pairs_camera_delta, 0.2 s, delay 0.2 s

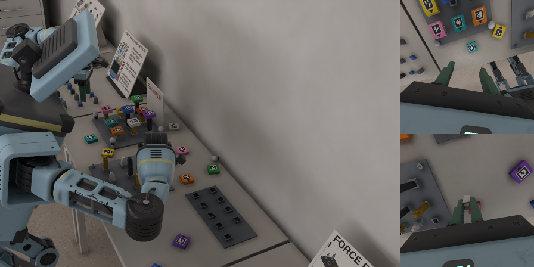R -149 204 1544, -5 83 55, 47 51 -72, 15. L -460 -156 1843, -6 84 54, -3 54 -84, 58. Base. Camera 1114, 6 -83 -55

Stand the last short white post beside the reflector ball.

R: position x=-74 y=-24 z=+27 rotation rx=+0.1 ry=-0.2 rz=+0.2 grip=-5 | L: position x=+0 y=+0 z=+0 | base forward=+0 left=+0 turn_left=+0.0
